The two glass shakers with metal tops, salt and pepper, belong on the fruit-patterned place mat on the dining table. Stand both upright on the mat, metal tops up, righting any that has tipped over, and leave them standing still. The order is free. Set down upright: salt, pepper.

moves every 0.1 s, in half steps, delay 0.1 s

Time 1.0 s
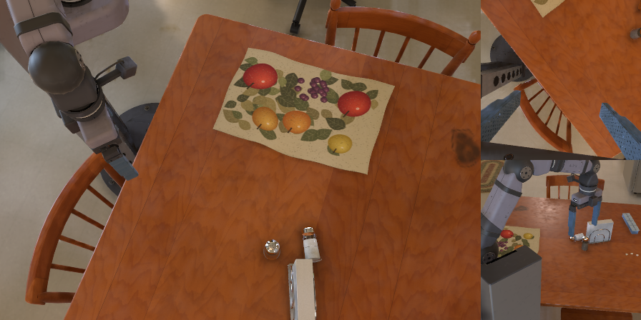C570 R431704332500600500543500410128e406621403

hold
R500504500
R500514500e500514500
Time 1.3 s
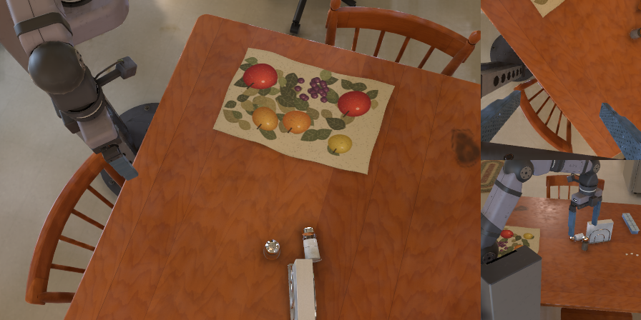C570 R431704332500600500543500410128e406621403

R500528500e500530500
R500538500e500540500
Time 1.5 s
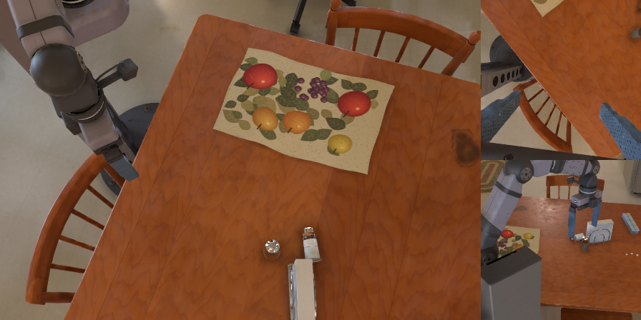C570 R431707332500600500543500410128e406622403

R500546500e500542500
R500552500e502542499
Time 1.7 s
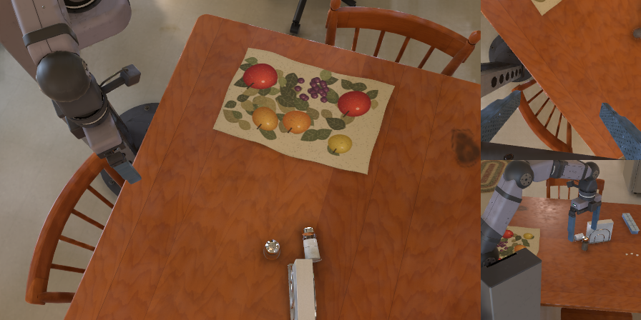C570 R431711332500600500543500410128e406626403

R500546500e500540500
R500540500e500540500
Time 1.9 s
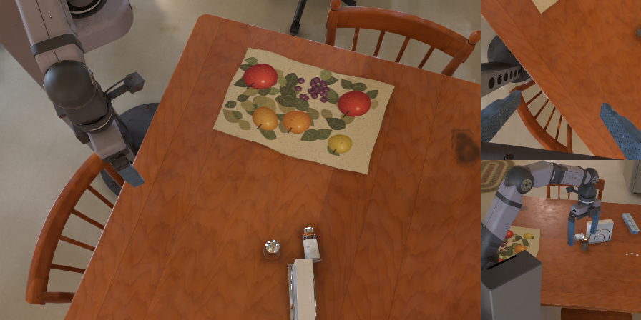C570 R431717332500600500543500410128e406631403

R500538500e500540500
R500538500e500540500
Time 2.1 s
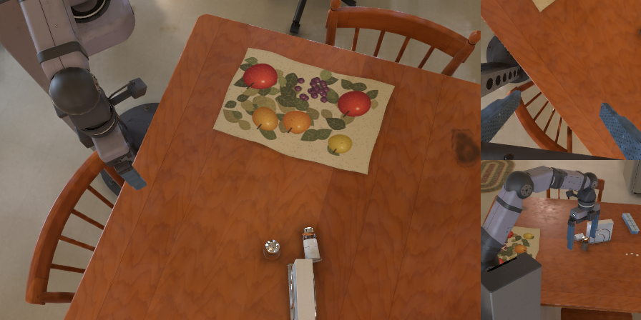C570 R431722332500600500543500410128e406635403

R500542500e500540500
R500540500e500540500
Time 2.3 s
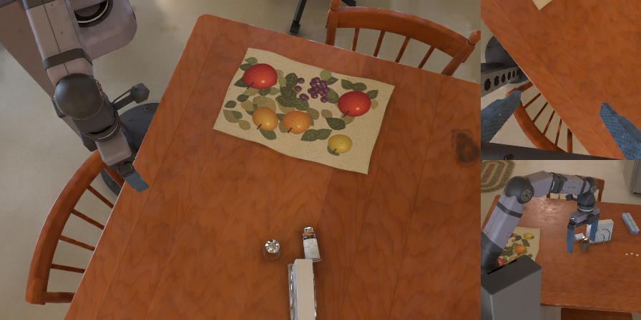C570 R431726332500600500543500410128e406640403

R500540500e500540500
R500538500e500540500
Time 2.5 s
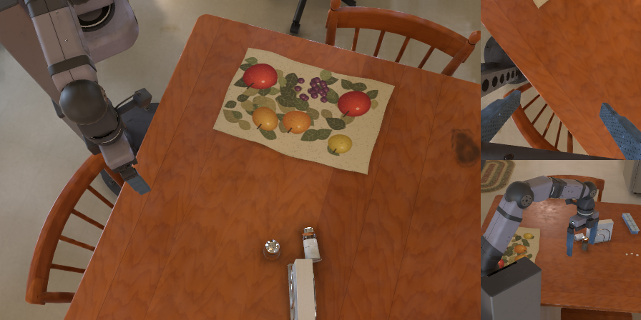C570 R431731332500600500543500410128e406644403

R500540500e500540500
R500536500e500540500
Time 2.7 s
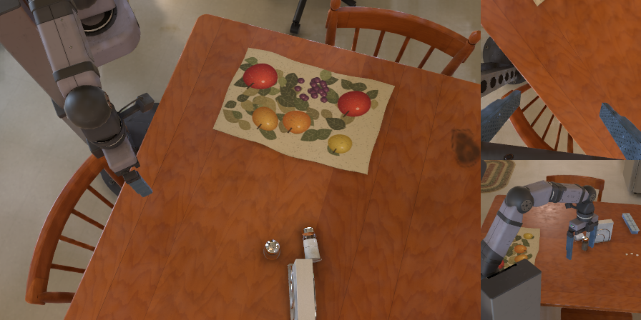C570 R431735332500600500543500410128e406649403

R500524500e499536503
R500508500
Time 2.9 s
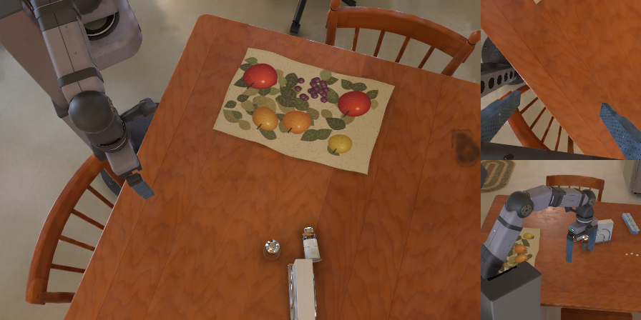C570 R431739332500600500543500410128e406653403

hold
hold
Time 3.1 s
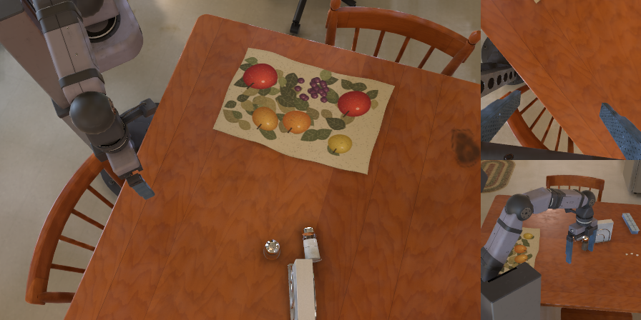C570 R431739332500600500543500410128e406656403

hold
hold
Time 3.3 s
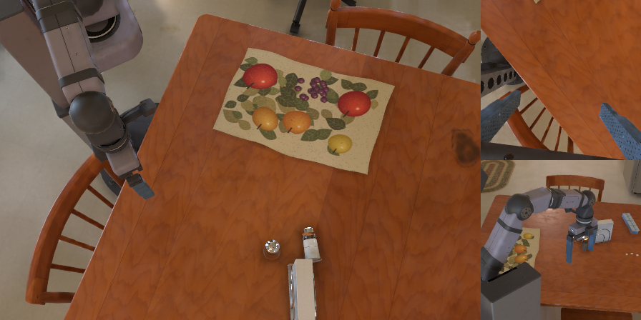C570 R431739332500600500543500410128e406655403

R516506494499506496500
R533510485499514491500
R552512477498520487500
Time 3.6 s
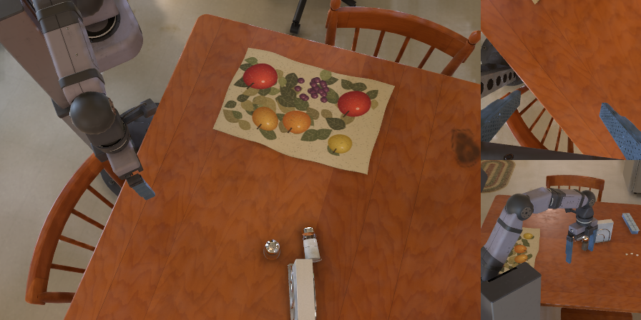C570 R432739332502600500541499409128e406656402

R568516471498526482500
R573518468498530479500
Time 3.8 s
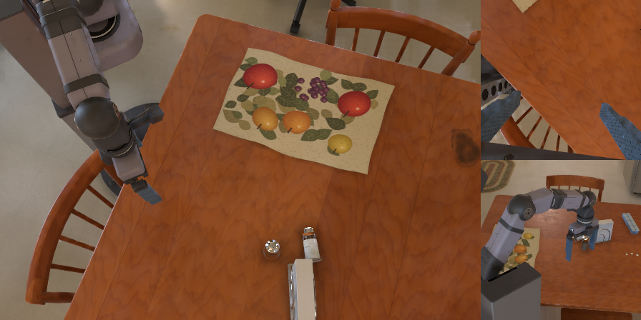C570 R438741329506600499534497406128e407657400

R573518465498532479494
R573518465498530479500
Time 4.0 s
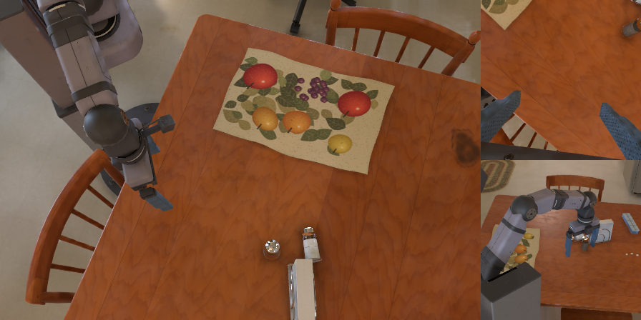C570 R446743326513599497523494403128e409659398

R575518464497530478495
R574518462495532479500
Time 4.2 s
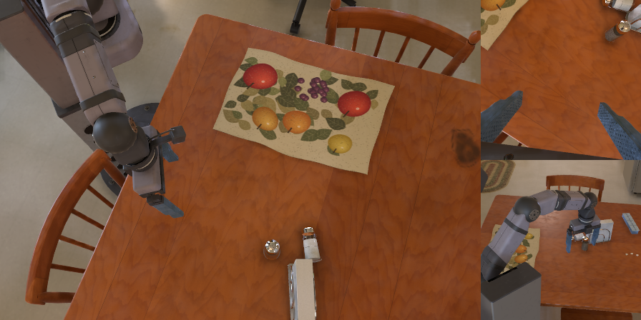C570 R454745322520598495511493401122e411662395

R574518462495532479489
R575520464497530478500
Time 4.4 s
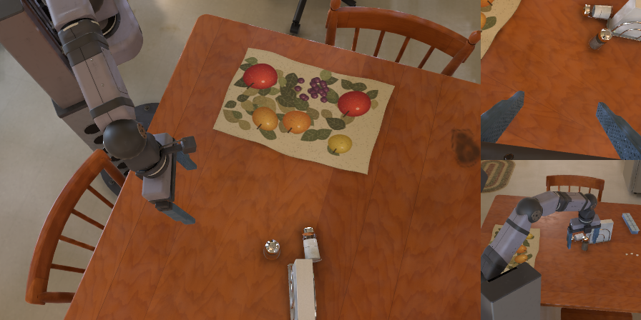C570 R462747318527596491498491400117e413664393

R575522464497530478489
R574524462497530478500
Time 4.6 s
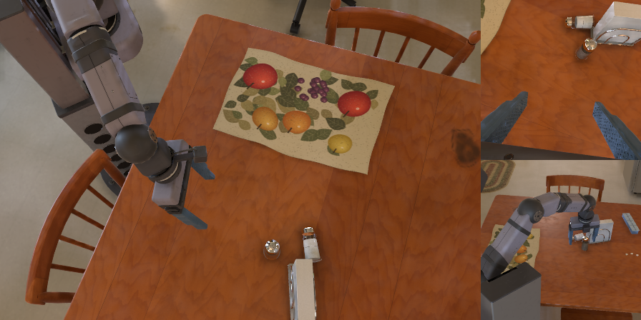C570 R471749314533593487485491401106e415666391

R572524464497530478495
R569526463495532479500
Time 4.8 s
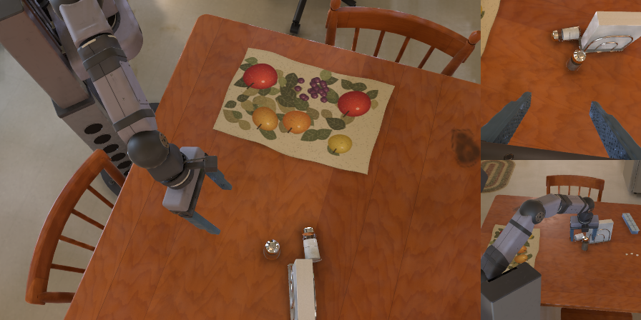C570 R479752310539590482473492404095e418669389

R568528464495532479494
R563532465497530481500
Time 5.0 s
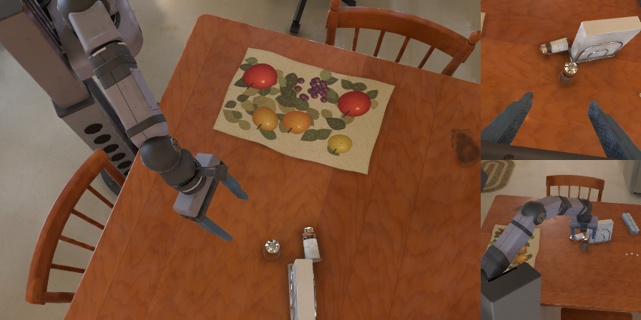C570 R487755306543587476461494408090e421672387

R554532466497526481500
R540530473497522485500
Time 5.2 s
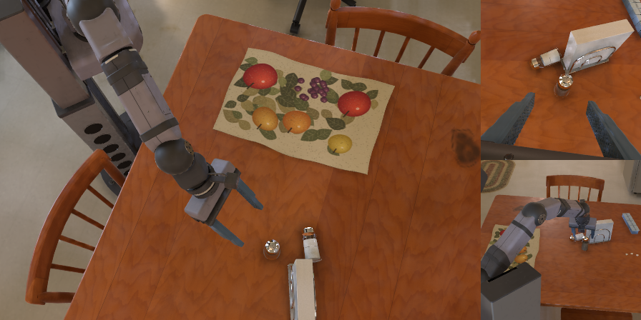C570 R494758302546583470450497413084e424675386

R525522483498516489500
R512512492
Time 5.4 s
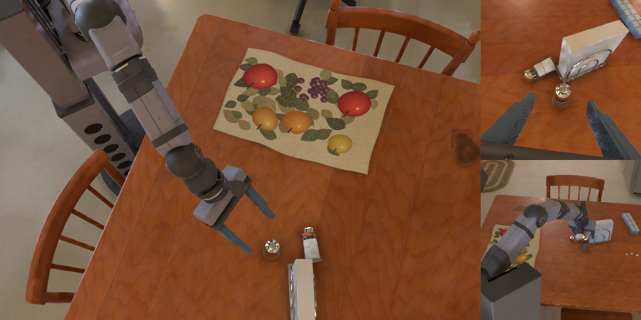C570 R499762299548580465443499418084e426678385

hold
R499500498499500498500
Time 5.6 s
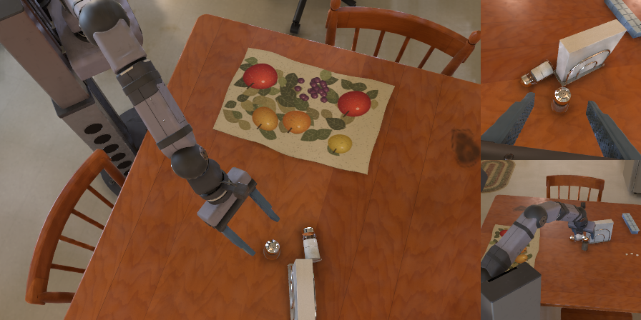C570 R500763298549579463440500420084e427680384

hold
R500500500
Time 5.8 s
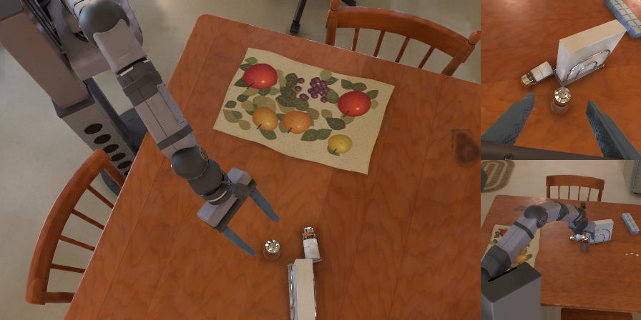C570 R500763298549579463440500420084e427679384

R500504500
R504520495
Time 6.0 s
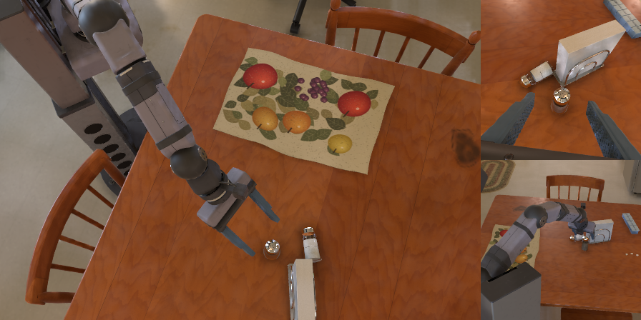C570 R500763298550579463440500420084e427679384

R509538489
R518560483500502500500
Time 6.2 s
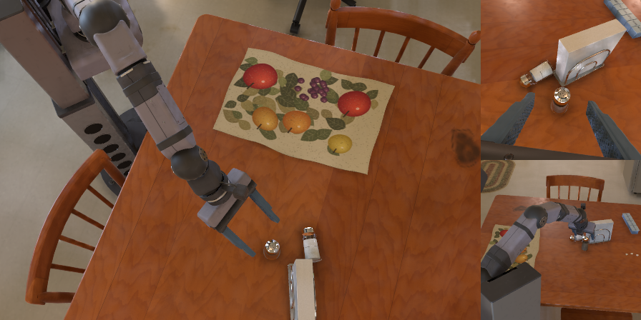C570 R500765298550579463440500420084e427681384

R523572480
R523566480
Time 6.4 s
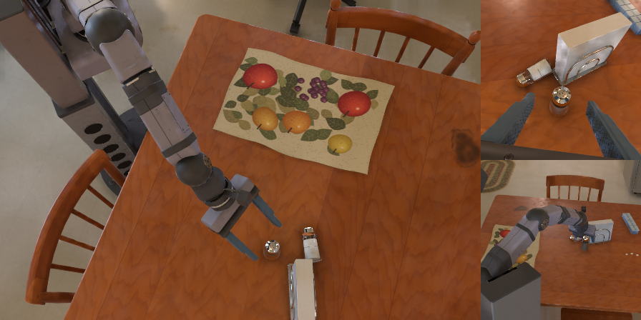C570 R502771296549579463440500420084e429686381

R520550484
R515532490
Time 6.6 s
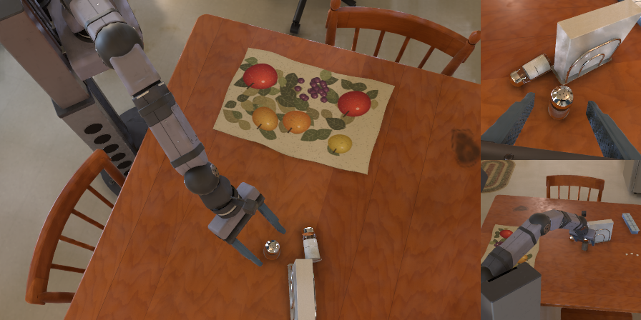C570 R505779293549579463439500420084e431693379

R510520493
R504508495
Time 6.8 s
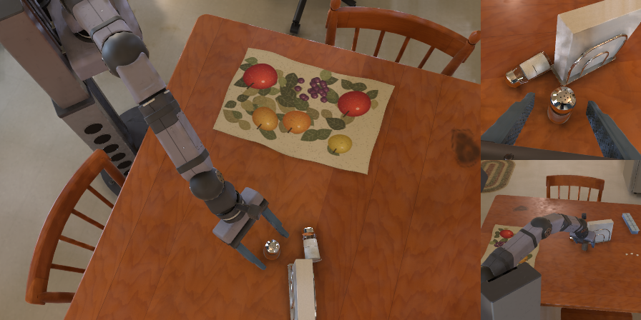C570 R506783292549579463439500420084e433698378

hold
hold
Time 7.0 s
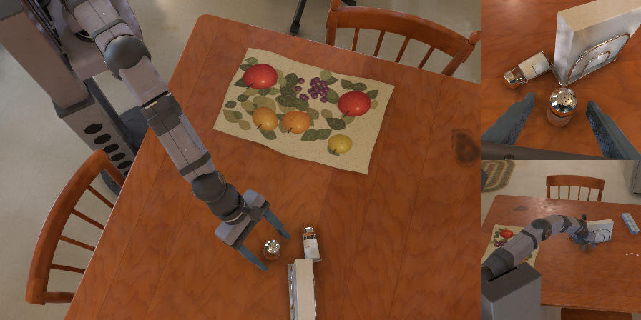C570 R507784292549579463439500420084e433699377

R500500500500500500460
R500500500500500500460
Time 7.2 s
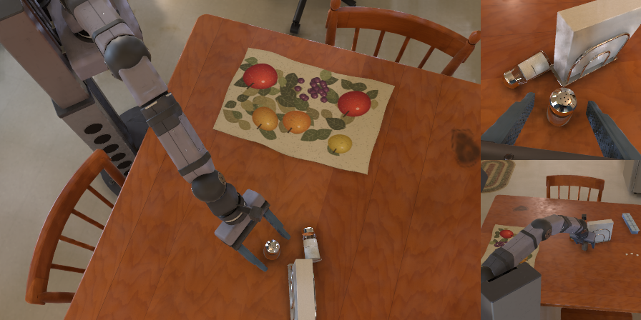C570 R507784292549579463439500421084e433699377

R499500498500500500460
R501500497500500500469
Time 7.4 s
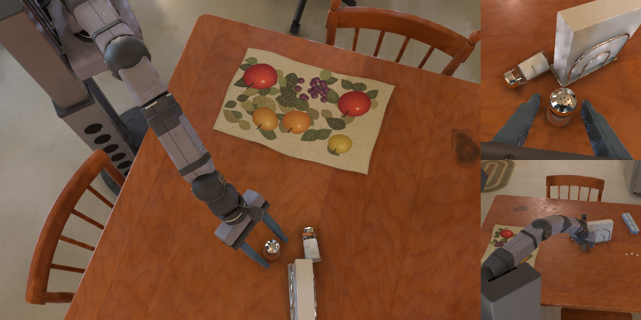C570 R507784292549579463439500421051e433699377

hold
hold
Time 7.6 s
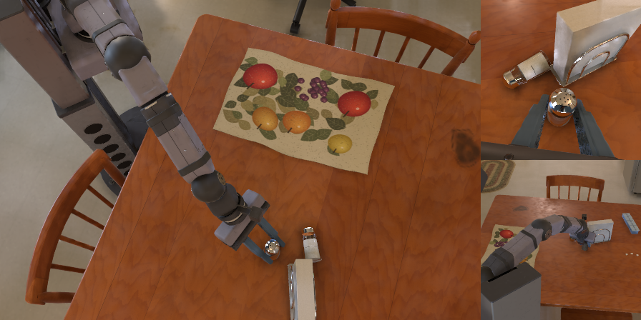C570 R507784292549579463439500421039e433700377

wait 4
R500486500
R500470500
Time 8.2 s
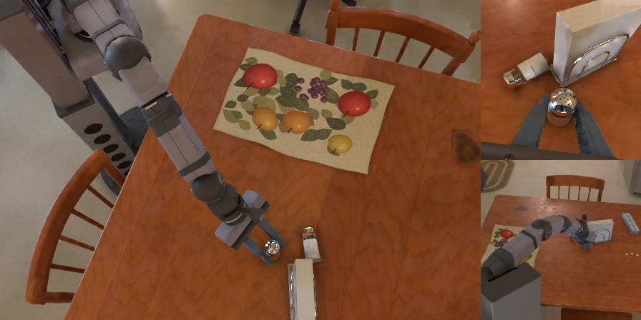C570 R507784291549579463439500421039e433700377

R500454500
R498452501
